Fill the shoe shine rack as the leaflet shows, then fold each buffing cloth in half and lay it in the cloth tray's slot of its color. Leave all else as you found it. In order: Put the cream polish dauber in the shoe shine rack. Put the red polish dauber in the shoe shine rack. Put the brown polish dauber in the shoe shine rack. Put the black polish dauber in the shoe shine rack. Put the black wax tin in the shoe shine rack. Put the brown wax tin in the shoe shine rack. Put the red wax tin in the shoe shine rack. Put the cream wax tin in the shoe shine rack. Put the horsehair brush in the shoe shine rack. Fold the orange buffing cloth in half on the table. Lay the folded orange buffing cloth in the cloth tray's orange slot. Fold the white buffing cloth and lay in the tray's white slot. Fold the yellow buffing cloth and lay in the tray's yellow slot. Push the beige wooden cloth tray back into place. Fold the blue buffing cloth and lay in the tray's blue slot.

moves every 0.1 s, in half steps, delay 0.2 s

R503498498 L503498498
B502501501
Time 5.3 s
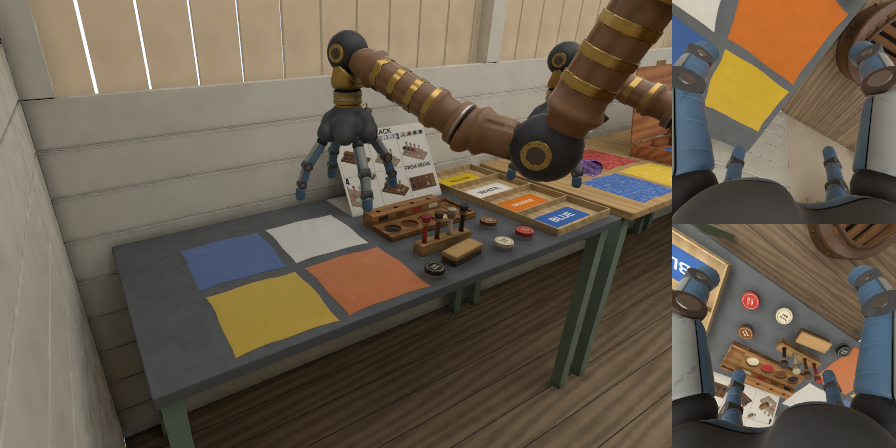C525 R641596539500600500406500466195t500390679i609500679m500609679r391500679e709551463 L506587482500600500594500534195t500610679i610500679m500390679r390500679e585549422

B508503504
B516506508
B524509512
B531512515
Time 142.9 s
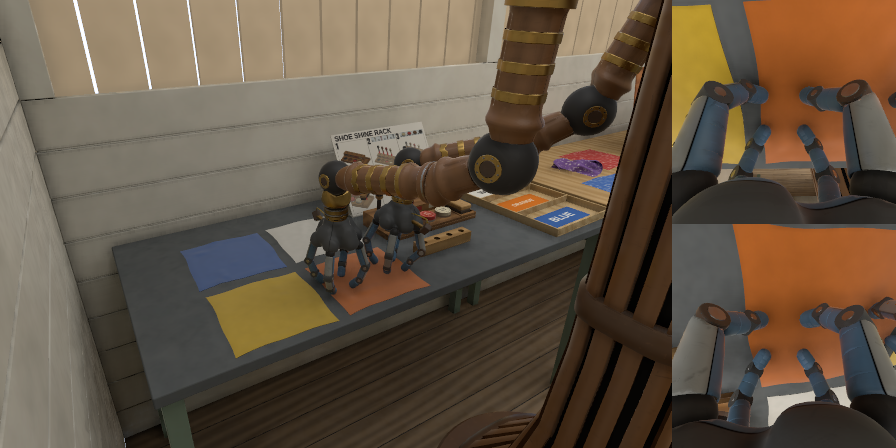C525 R536655517485599492405488527063t500459678i542500679m500542679r458500679e641549500 L499657496500600500526500596063t500541679i542500679m500458679r458500679e569556426

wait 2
L502506499500500500500
R504506500t500504500i495500500m500495500r505500500 Lt500496500i496500500m500505500r504500500
R507506501
R508508502t500504500i495500500m500495500 Lt500495500i495500500
R507508501t500504500i495500500m500495500r505499500 Lt500495500i495500500m501500500r500499500
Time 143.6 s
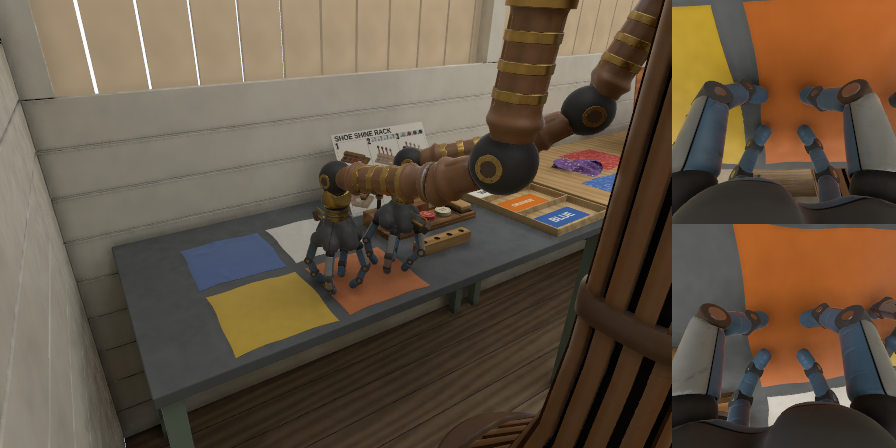C525 R536655517485599492404488527059t500461679i540500679m500540679r459501679e641549500 L499657496500600500527500596062t500540679i541500679m499458679r458500679e569556426

R510508501t500504500i495500500m500495500r505498500 L504506500t500495500i495500500r500499500
R510508501i495500500m500495500r505498500 L504506500t500495500i499500500
R510508501t500503501i495500500m500495500r505497500 Lt500495500
R512508500t500503501i495500500m500495500r505497500 Lt500495500
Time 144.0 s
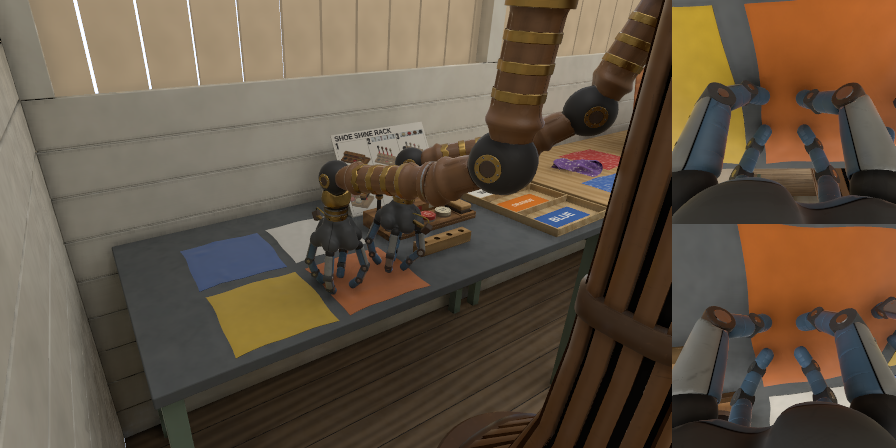C525 R537656518485599492404487527047t500467678i533500679m500533679r464503679e642550500 L498656496499600500526500596055t500533679i539500679m499459679r457500679e569556426

R513510502t500503501i495500500m500495500r505497500 Lt500495500
R511510503t500503501i495500500m500495500r505497500 Lt500495500
R512508505t500503501i495500500m500495500 Lt500495500
R510508506t500503501i495500500m500495500r504497501 Lt500495500
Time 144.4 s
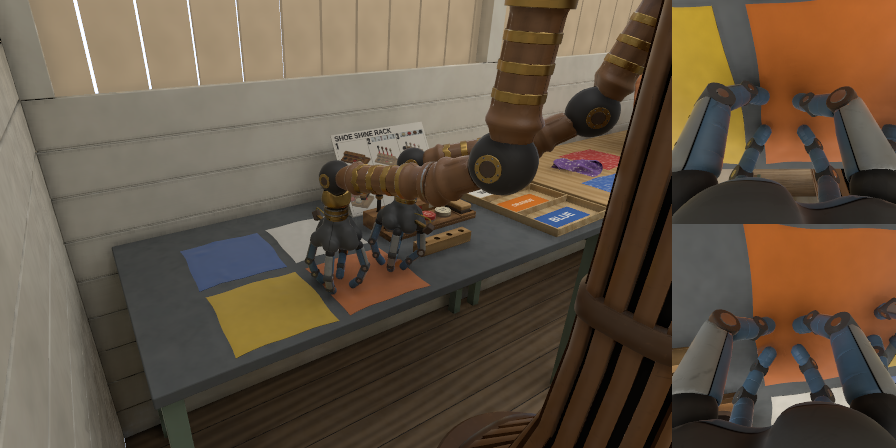C525 R538656518485599492404488527036t500472678i528500679m500528679r469503678e643550500 L499656496499600500526500596049t500528679i539500679m500459679r458500679e569556426

R509508504t500503501i494500500m500495500r504497501 Lt500495500
Rt500503501i494500500m500494500r504497501 Lt500498499i498501499m500502499r502500499
Rt500504501i494500500m500494500r504497501 Lt500495498i493500498m500508498r507500498
Rt500504500i494500499m500494499r505496500 Lt500493496i488500496m500513496r512500496
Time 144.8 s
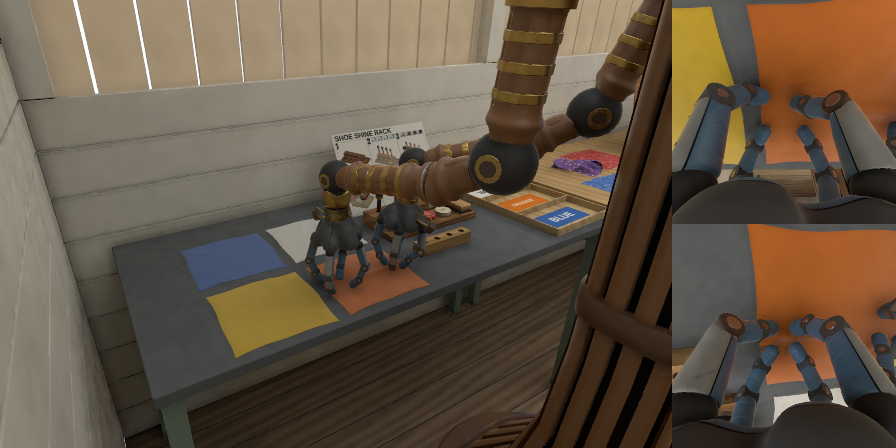C525 R539656519485599492405488527024t500478678i521500679m500521679r475504679e644550499 L499656497500600500526500596046t500524679i539500679m500458679r458500679e569556426

R504508500t500505500i494500500m500494500r506496500 L503504496t500492496
Rt500505500i494500500m500494500r506496500 Lm500508497r507500498
Rt500505500i495500500m500495500r505497500 Lt500497499i497500499
Rt500506499i494500499m500494499r505498500 Lm500502500
